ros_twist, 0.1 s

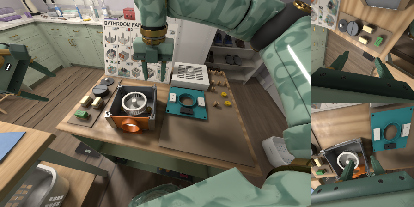R 486 -111 1040, 0 0 -100, -41 -91 0, 48. L 544 248 1039, 39 -16 -91, -86 28 -42, 79. Base. Head -17 50. Camera 184 -23 1267, 61 -19 -77, -29 -96 0

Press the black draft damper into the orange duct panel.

right_twist: {linear: {x: 0.014, y: -0.006, z: 0.000}, angular: {x: 0.00, y: 0.01, z: 0.21}}
right_gripper: {position: 0.048}
left_twist: {linear: {x: 0.052, y: -0.055, z: -0.024}, angular: {x: 0.15, y: -0.31, z: -0.65}}
left_gripper: {position: 0.079}
cmd_vel: {linear: {x: 0.000, y: 0.000}, angular: {z: 0.00}}
head: {pan: 0.00, tilt: 0.00}
